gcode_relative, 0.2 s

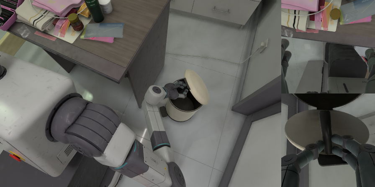R 541 -438 527, 62 -56 -56, 67 74 0, 10, tips 0 -14 146, 12 13 146, -12 13 146. L 500 190 1103, 0 0 -100, 0 -100 0, 126, tips 0 75 145, 12 -74 147, -12 -74 147. Camera 138 -417 1402, 30 22 -93, 39 -92 -9

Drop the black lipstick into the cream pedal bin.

T1 G91 G1 X7.3 Y-9.4 Z10.0 A0.9 B1.5 C0.1 S0.0
T2 G91 G1 X-0.1 Y-0.3 Z0.1
